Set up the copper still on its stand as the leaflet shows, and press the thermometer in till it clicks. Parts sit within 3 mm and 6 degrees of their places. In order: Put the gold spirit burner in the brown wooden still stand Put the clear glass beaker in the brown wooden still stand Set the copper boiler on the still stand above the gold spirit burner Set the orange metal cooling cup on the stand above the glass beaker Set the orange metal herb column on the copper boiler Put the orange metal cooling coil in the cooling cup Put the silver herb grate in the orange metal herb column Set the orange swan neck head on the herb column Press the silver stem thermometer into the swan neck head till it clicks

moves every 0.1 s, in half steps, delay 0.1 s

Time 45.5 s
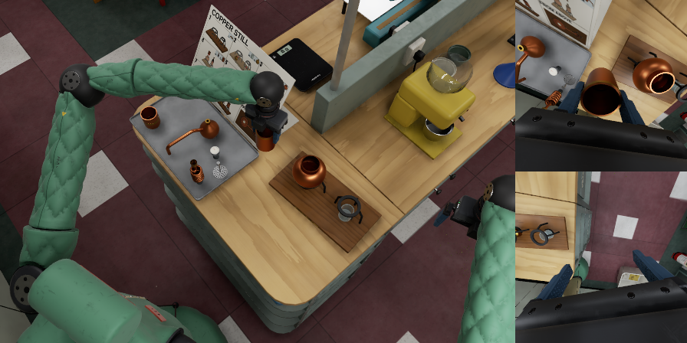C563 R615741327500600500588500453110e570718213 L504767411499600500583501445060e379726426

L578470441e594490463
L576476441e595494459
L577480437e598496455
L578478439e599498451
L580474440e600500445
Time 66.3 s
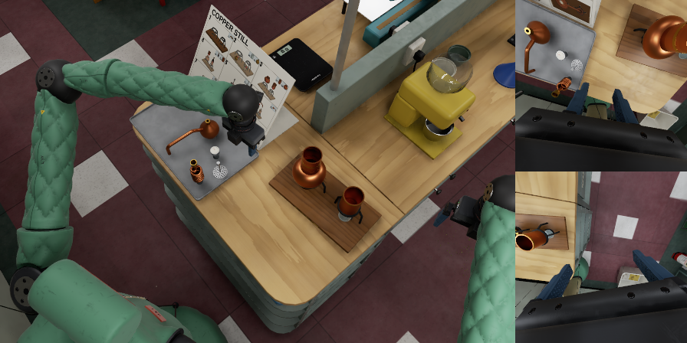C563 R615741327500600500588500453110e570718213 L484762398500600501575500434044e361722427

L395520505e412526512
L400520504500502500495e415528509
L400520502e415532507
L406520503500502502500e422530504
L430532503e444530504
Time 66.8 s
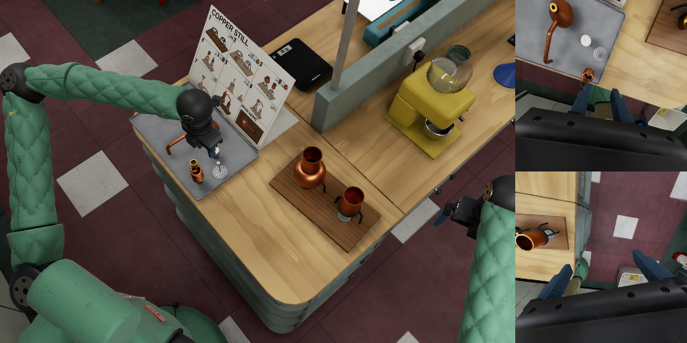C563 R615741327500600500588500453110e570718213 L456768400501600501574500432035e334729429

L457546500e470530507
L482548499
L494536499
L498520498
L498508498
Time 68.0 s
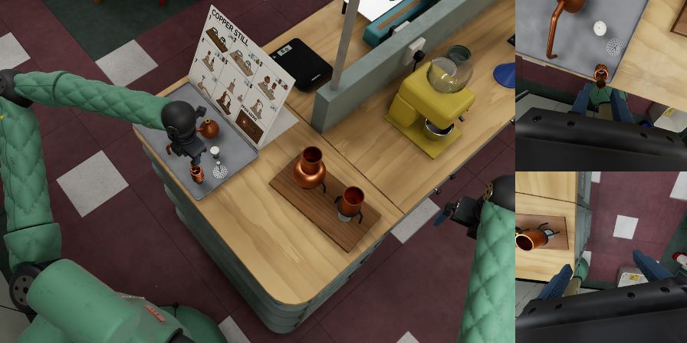C563 R615741327500600500588500453110e570718213 L447780400499600500573500432035e324736430

hold
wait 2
L498514500
L498528502
L498532502
L498530500e507514507
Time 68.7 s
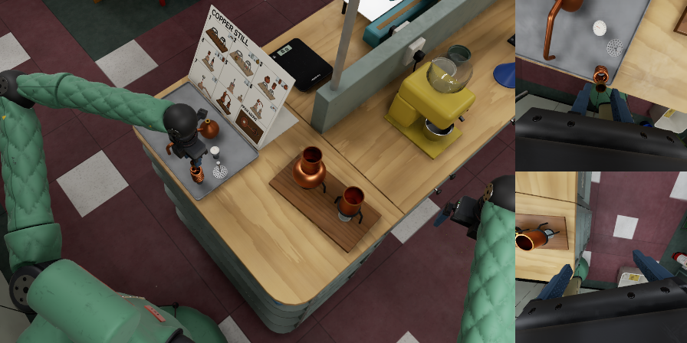C563 R615741327500600500588500453110e570718213 L447785400499600500573501432035e325738431

L498528500e507510505
L496522499
L496512497
hold
hold
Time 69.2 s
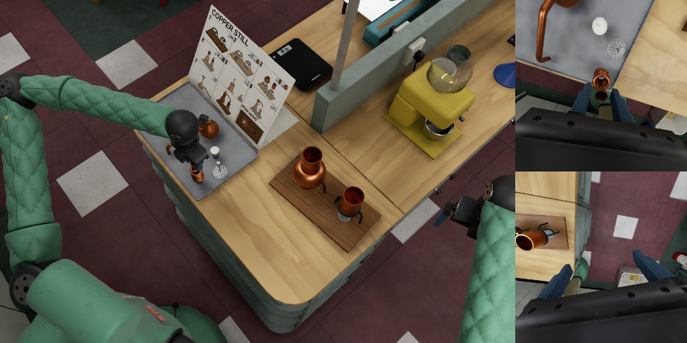C563 R615741327500600500588500453110e570718213 L447791400499600500573501432035e325740432

hold
L498496500500500498474
hold
hold
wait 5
L496482497
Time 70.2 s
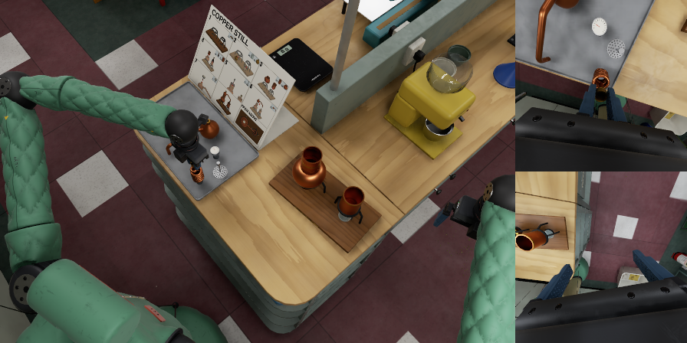C563 R615741327500600500588500453110e570718213 L447791400500600500573500432020e324740432

L494464497
L496456497
L498460498
L498476500
L498490502
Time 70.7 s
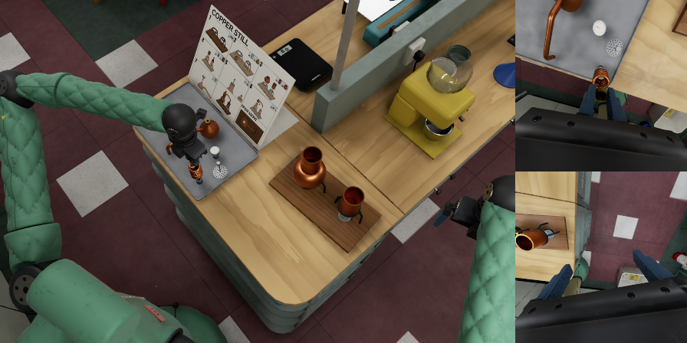C563 R615741327500600500588500453110e570718213 L447782400500600500573500432020e324738431

hold
hold
L498480498e511490498
L505460497e517480495
L524444492e537474497
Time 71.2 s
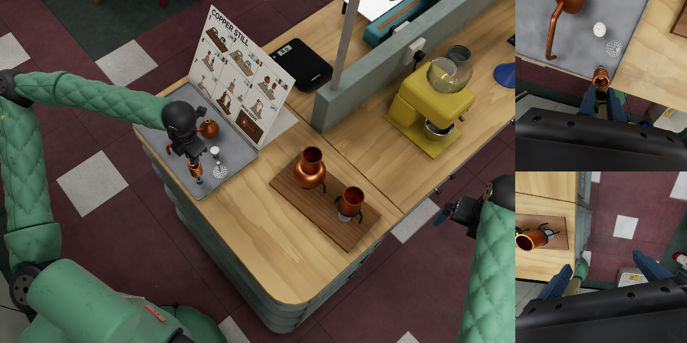C563 R615741327500600500588500453110e570718213 L447780400500600500573500432020e324737431

L545440486e562468497
L573442477500498500500e590460496
L591452472e607464495
L601456470500498500500e616466491
L601454472500498500500e614468487
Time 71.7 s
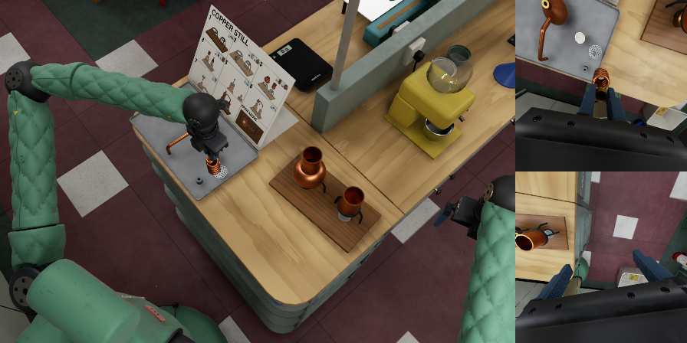C563 R616741327500600500588500453110e570718213 L466766395499600500574500433020e342726429

L594454475500498498500e607472483
L590454476500498498500e604476479
L588456474500498498500e604478475
L589458472500498498500e603480472
L590458474500496498500e602482468
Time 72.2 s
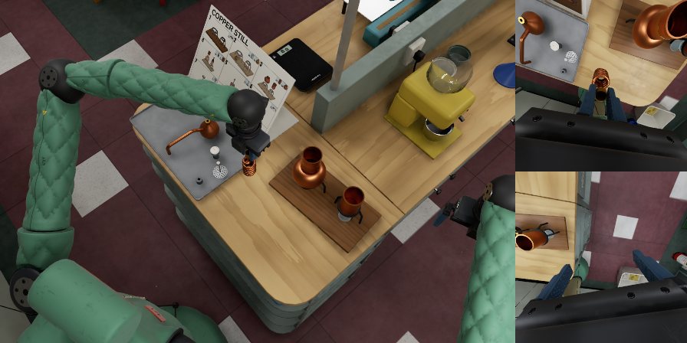C563 R615741327500600500588500453110e570718213 L492754388499600500575500434020e369717423

L592458476e605486463
L593456472e606486457
L591454470502498500500e607486451
L595452471e610488443
L595454471500498498500e609494441
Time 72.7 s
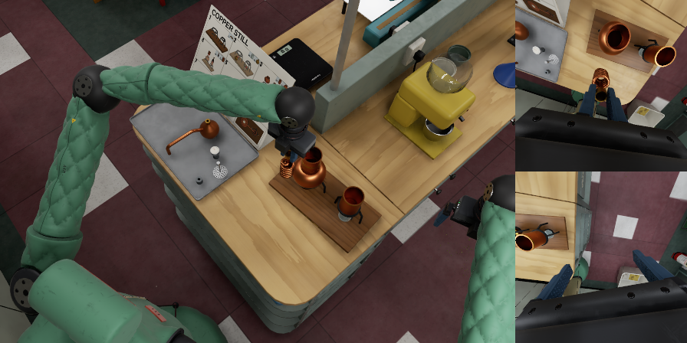C563 R615741327500600500588500453110e570718213 L519742381499600500577501436020e395711411

L595456471500496498500e608498435
L593456472e609500429
L590456474e608504422
L590454474500498498500e612508413
L584456475
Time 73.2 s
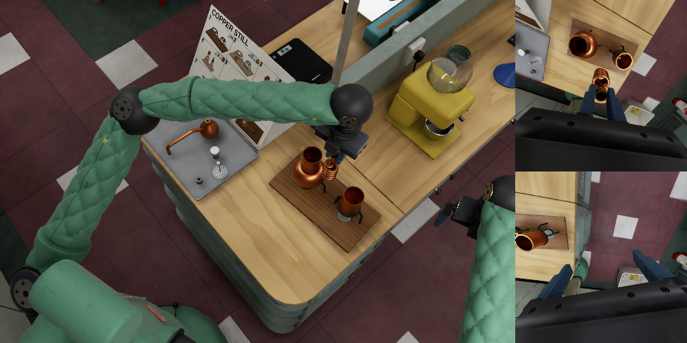C563 R615741327500600500588500453110e570718213 L546731373499600499578500438020e422708393

L577466480502498498500
L556498486502498498500
L534532492
L514558499
L500568498
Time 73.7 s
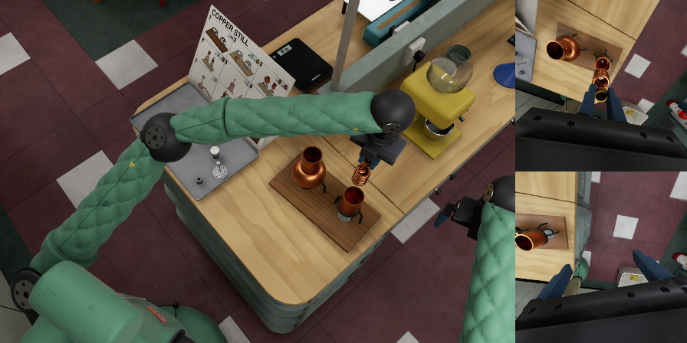C563 R615741327500600500588500453110e570717214 L563731369499600500579501439020e440711377

L496554499
L498534500
L498514498
L499506496
hold
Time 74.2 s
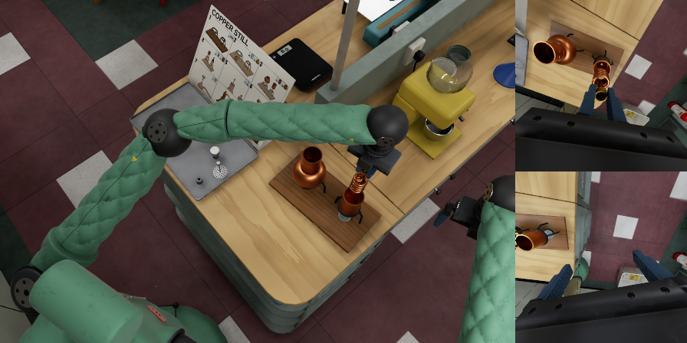C563 R615741327500600500588500453110e570718213 L564743369500600500579500439020e440716382

hold
L496496501
hold
hold
hold
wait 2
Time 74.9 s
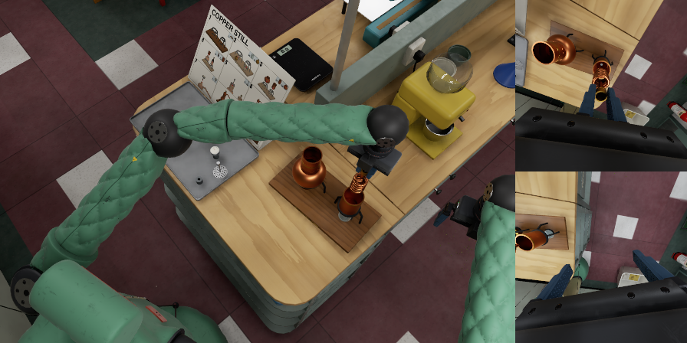C563 R615741327500600500588500453110e570718213 L564743369500600500579500439020e440716382

hold
L497510495e518512491
L499526494e517518495
L499538496
L498548498
L498552500
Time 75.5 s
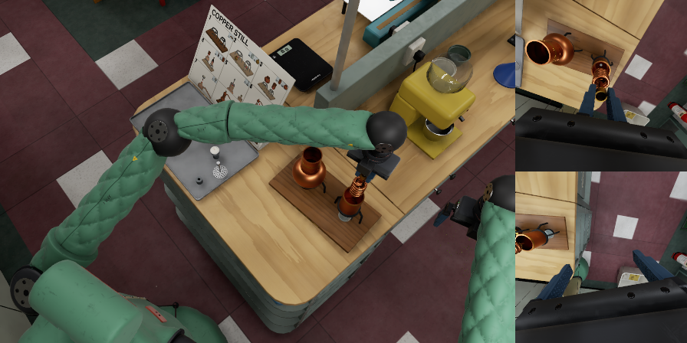C563 R615741327500600500588500453110e570718213 L564749368500600500579500439020e440717384

L498552502
L496550501
L494544497
L494536497
L496526499
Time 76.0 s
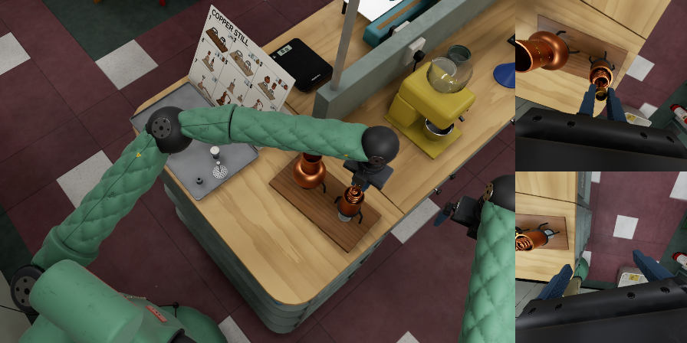C563 R615741327500600500588500453110e570718213 L564763368500600500579500439020e439723389

L498518500
L496518497
L496518497e516516493
L496516497
L498514498
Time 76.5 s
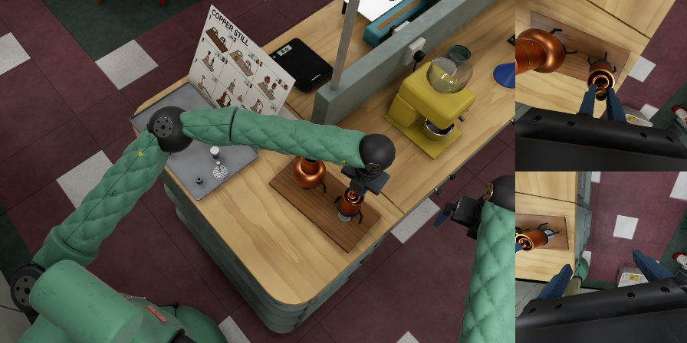C563 R615741327500600500588500453110e570718213 L564771368500600500579500439020e439726391

L498512500
L498506500
hold
hold
L496502499500500500514
L496502499500500500512
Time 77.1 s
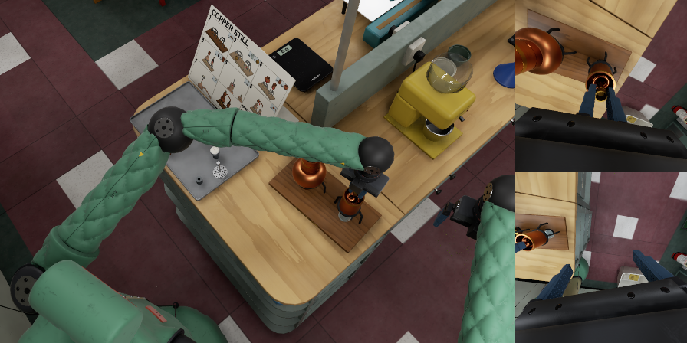C563 R615741327500600500588500453110e570718213 L565773368500600500579500439020e439727392

hold
hold
hold
hold
L496496497
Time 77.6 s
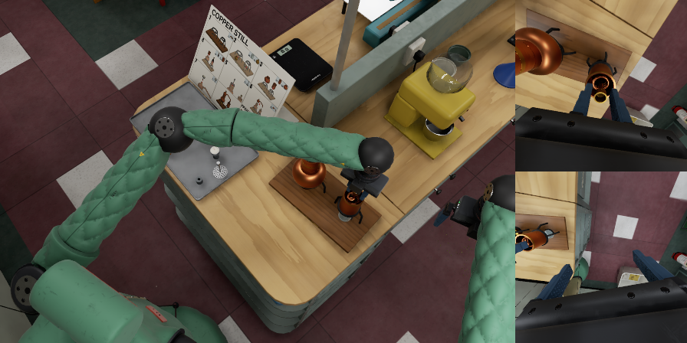C563 R615741327500600500588500453110e570718213 L565774368500600500579500439032e439727392

hold
hold
hold
L498478500
L498456502
L492436501
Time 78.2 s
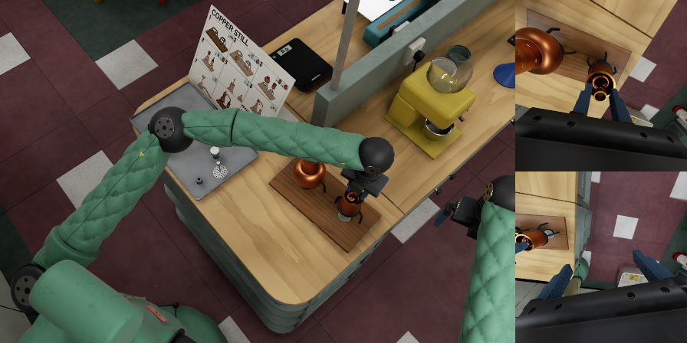C563 R615741327500600500588500453110e570718213 L565772368499600500579500439032e440726391

L481424503
L463432511
L443450520
L423478532e448488541
L409504538e435496555
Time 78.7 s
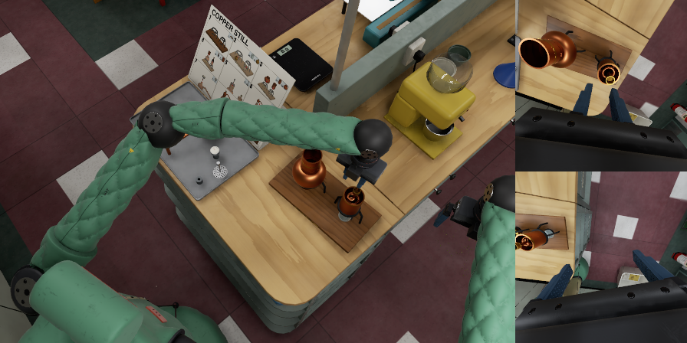C563 R615741327500600500588500453110e570718213 L558756371500600500579500439032e433719393

L404518537e430506560
L407526531e432514557
L406530535e429516556
L408530536e431520552
L404530537e425522551
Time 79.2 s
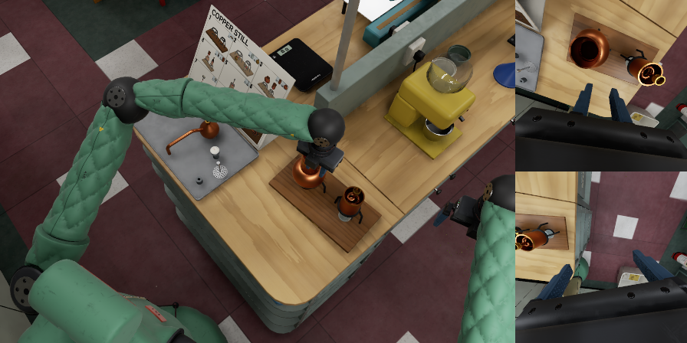C563 R615741327500600500588500453110e570718213 L533762381500600500579500439032e409718409

L404530535500500500494e426522545
L404530535e425522541
L404528537e424524539
L408528536e426526537
L413530533e431528532
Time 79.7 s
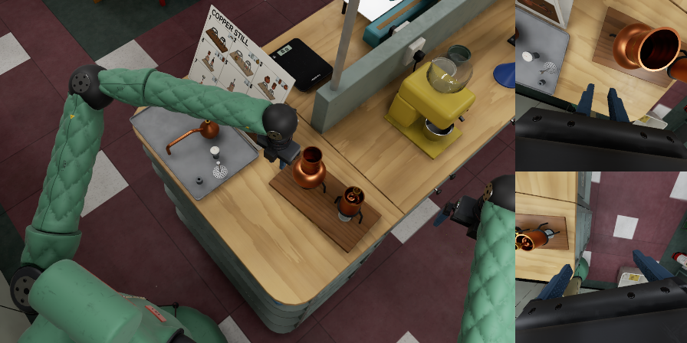C563 R615741327500600500588500453110e570718213 L507771391500600501579500439026e384722422

L411532532e425528529
L406534533e422530526
L402530533e418530523
L400528534498502502500e413532520
L406528535e418532515
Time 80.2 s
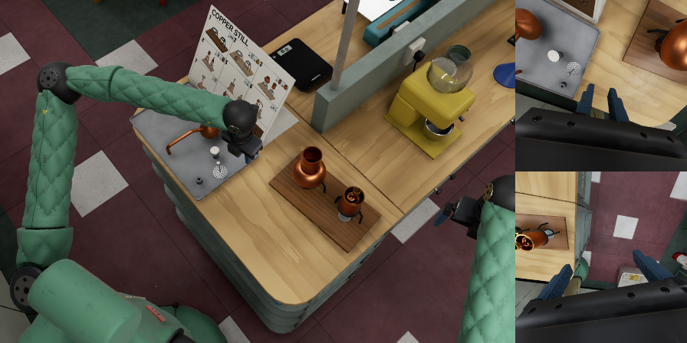C563 R615741327500600500588500453110e570718213 L482780401500600501579500439026e359728430

L414534535e424534512
L438544525
L465552512
L487548504
L494538499
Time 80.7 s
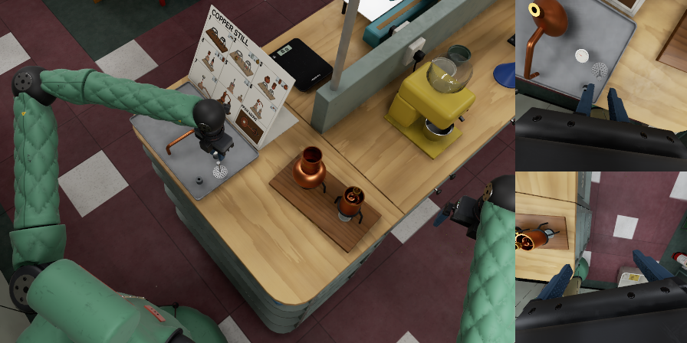C563 R615741327500600500588500453110e570718213 L464792408500600500579500438026e340736433

L496520499
L498508500
hold
hold
hold
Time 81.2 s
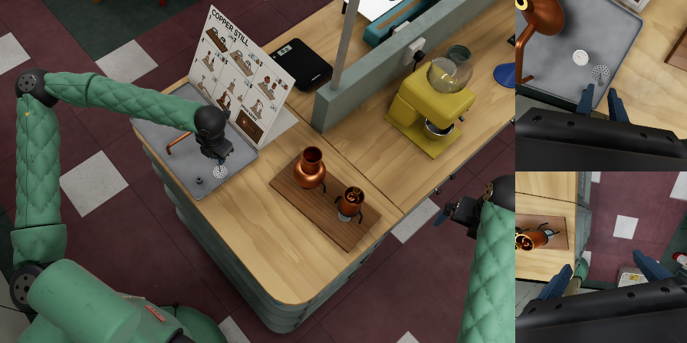C563 R615741327500600500588500453110e570718213 L464798408500600500579500438026e340739434

hold
hold
hold
L498498500
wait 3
L496510499
L496522501e509508504
L495528503e509512506
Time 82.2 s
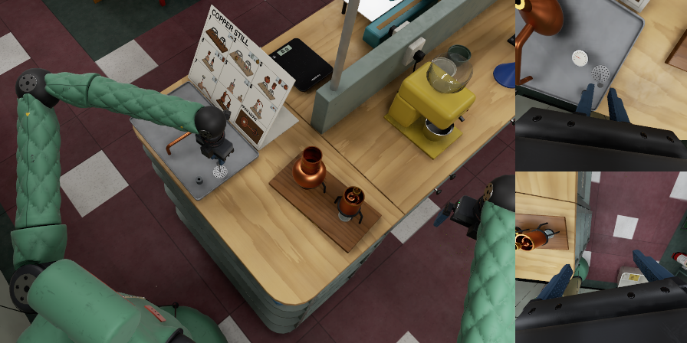C563 R615741327500600500588500453110e570718213 L464800409500600500579500438026e340740434

L497526504
L498526502
L498522500
L498512500
hold
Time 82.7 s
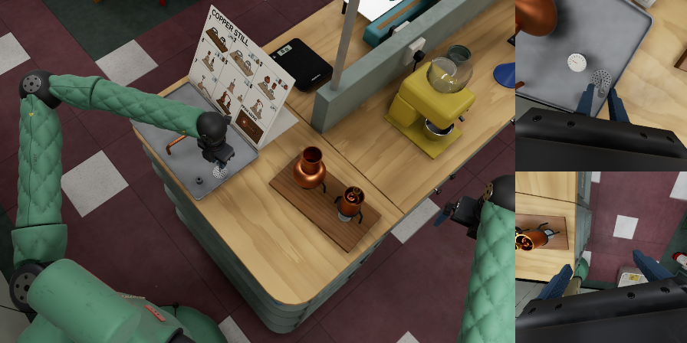C563 R615741327500600500588500453110e570718213 L464807409499600500579500438026e340743435

hold
L495496495
L495496495500500500474
hold
L496498497
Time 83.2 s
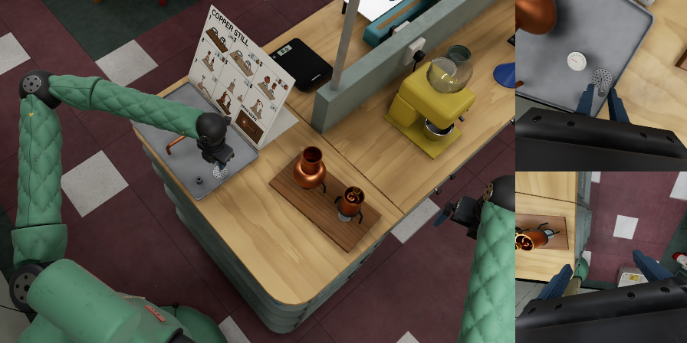C563 R615741327500600500588500453110e570718213 L463807409499600500579500438026e340743435

hold
hold
L498498500
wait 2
L498480500
L496462499
L496456497
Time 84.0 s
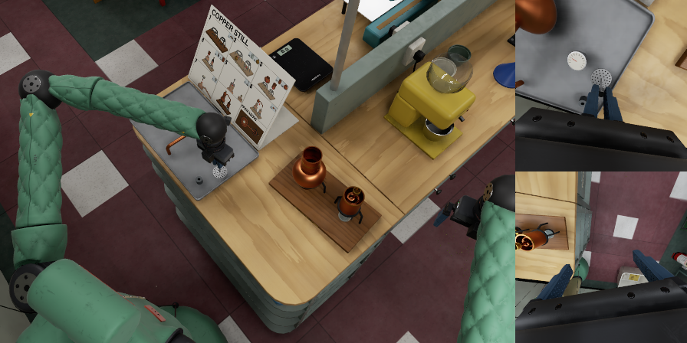C563 R615741327500600500588500453110e570718213 L463806409499600500579500438011e340743435

L496460497e507482493
L498474500
hold
hold
hold
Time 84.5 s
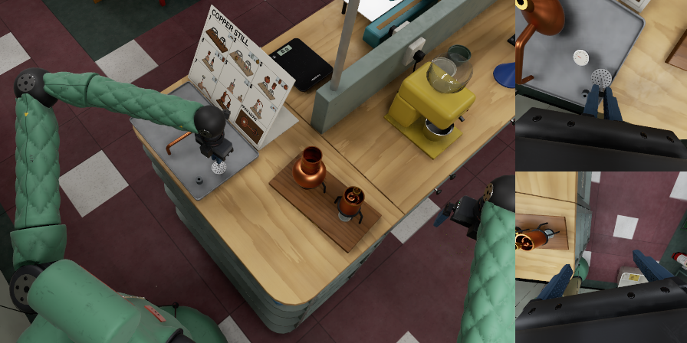C563 R615741327500600500588500453110e570718213 L463798409499600500579500438011e339739434

L498478500
L502456498
L519434495
L538418493502498500500e547464490
L559416489e570456487
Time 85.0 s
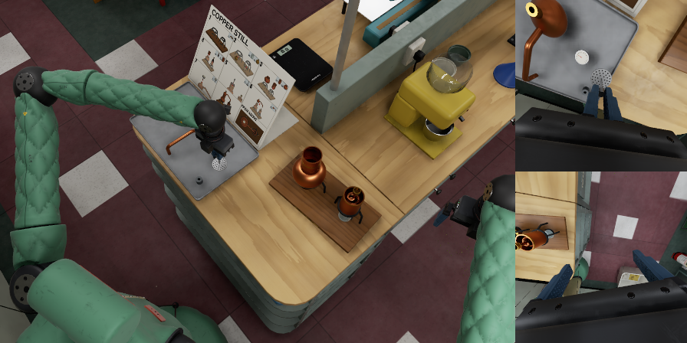C563 R615741327500600500588500453110e570718213 L465790409500600500579500438011e341736433

L574420485500498500500e584460485
L581426482e593466483
L581430482500498498500e593468479
L585428483e596470475
L585428483500498498500e601472472
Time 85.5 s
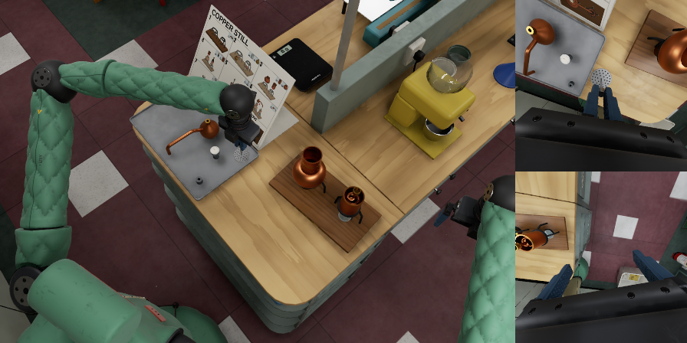C563 R616741327500600500588500453110e570718213 L486769405499600500580500440011e361724427

L583430481500496500500e600474468
L581432480e596476463
L579430482502498498500
L576426484502498498500
L578424484
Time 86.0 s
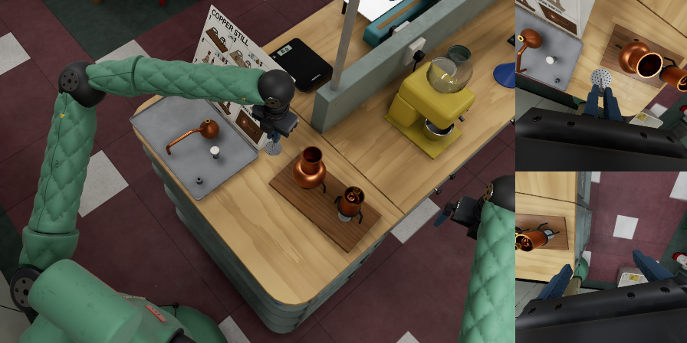C563 R616741327500600500588500453110e570718213 L509751400499600500581500442011e385715418

L578428486500498498500e600482445
L573436489500498498500e596486445
L565448492e589494449
L548484495502498498500
L531518498
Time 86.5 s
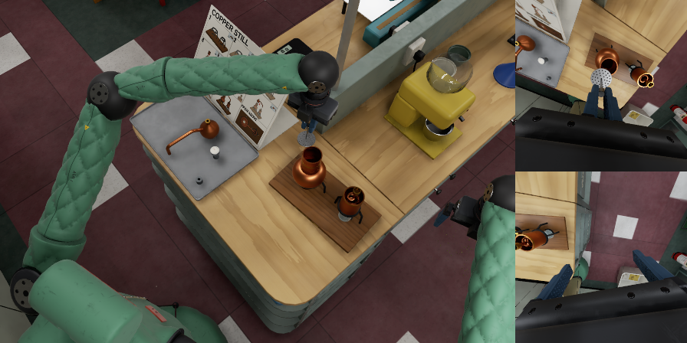C563 R615741327500600500588500453110e570718213 L531733397499600500582500443011e407709404

L512546500
L500560500
L498550500
L498534500
L498516498
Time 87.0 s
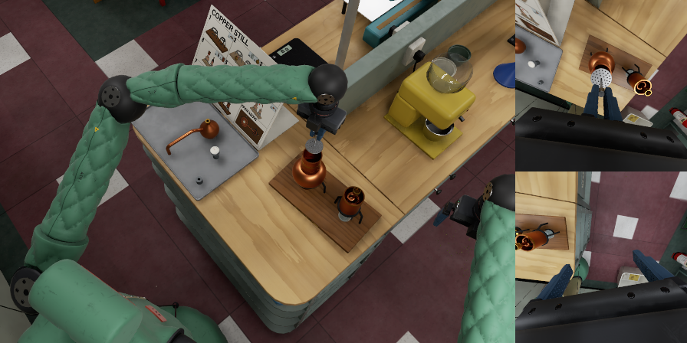C563 R615741327500600500588500453110e570718213 L535744397500600500583500444011e410714406

L498506498
hold
hold
hold
hold
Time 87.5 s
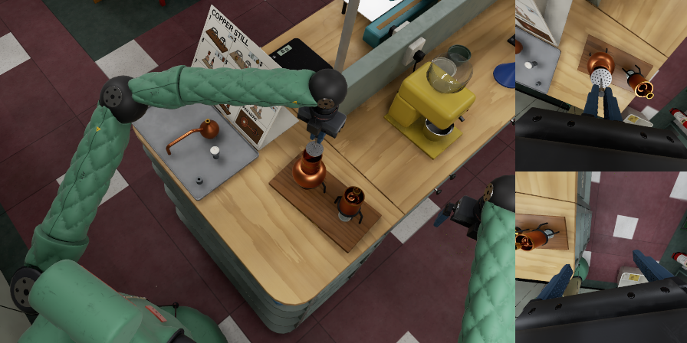C563 R615741327500600500588500453110e570718213 L536747397500600501583500444011e411715407

hold
L494496499
hold
hold
hold
L495506495505500497500
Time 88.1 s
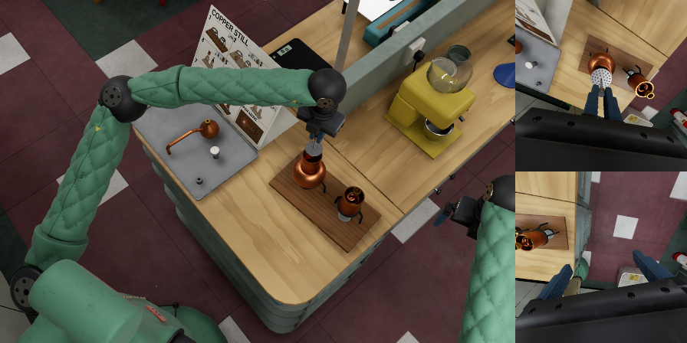C563 R615741327500600500588500453110e570718213 L536747397500600500583500444011e410715407

L491516492509500494500e498500502
L491520492512500492500e493500503
L493520493510500492500e497504504
L493518495507500493500
L494514497505500497500
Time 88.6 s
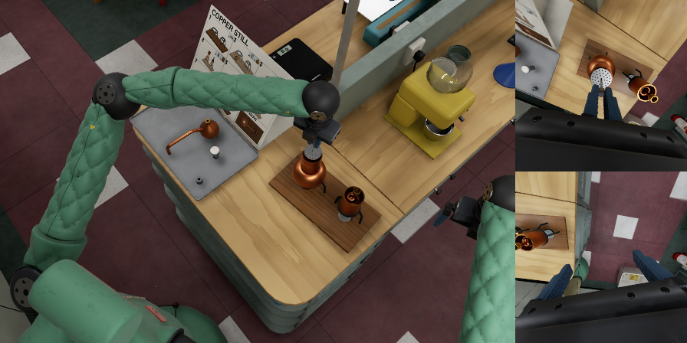C563 R615741327500600500588500453110e570718213 L535752395505600508583500444011e406713408

L495508495
L495504495
L496502497498500502500
L496502499495500503500
L499504504488500508500
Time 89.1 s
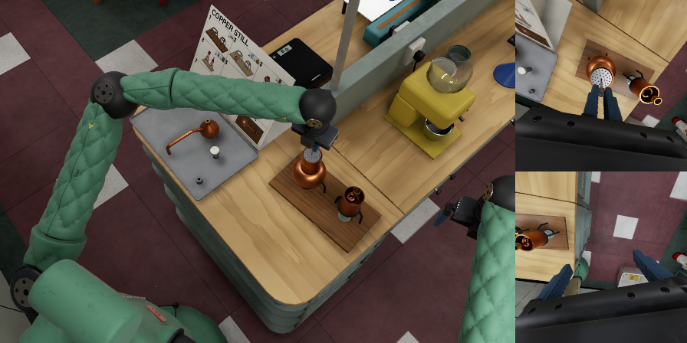C563 R615741327500600500588500453110e570718213 L534755395506599509583500444011e405714409

L503506507484500511500
L501506504488500508500
L498500502
hold
hold
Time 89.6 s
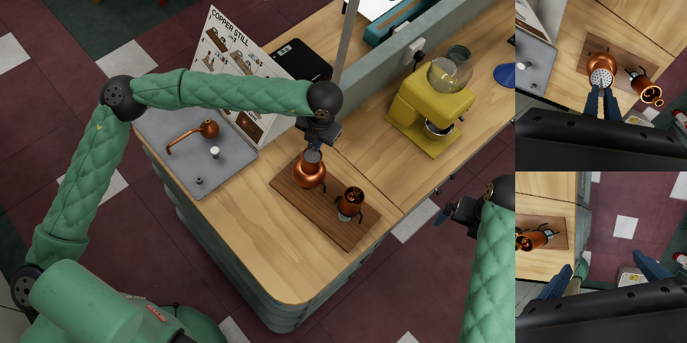C563 R616741327500600500588500453110e570718213 L535757396500600500583501444011e409718409

hold
hold
L498514500
L496528499
L498534500
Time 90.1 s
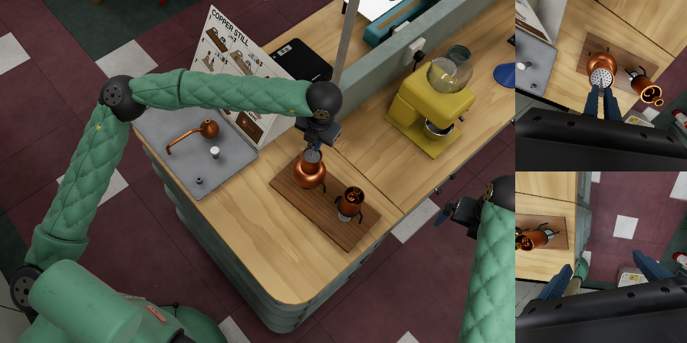C563 R615741327500600500588500453110e570718213 L535758396500600500583500444011e409718410

L498534500
L498528498
L498520498
L496514497
L496512497
